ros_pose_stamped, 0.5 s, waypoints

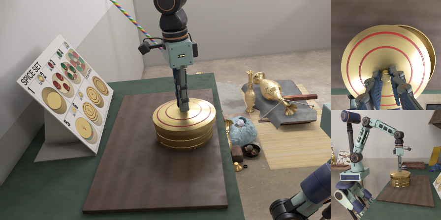R 483 -131 138, 0 0 -100, 15 -99 0, 17. Camera 529 645 567, 0 -87 -50, -99 7 -12
pose: {position: {x: 0.4830, y: -0.1314, z: 0.1377}, orientation: {x: -0.997, y: -0.073, z: 0.001, w: 0.001}}
gripper: {position: 0.0166}

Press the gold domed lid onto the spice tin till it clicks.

pose: {position: {x: 0.4854, y: -0.1600, z: 0.1343}, orientation: {x: -0.997, y: -0.073, z: 0.001, w: 0.001}}
gripper: {position: 0.0000}
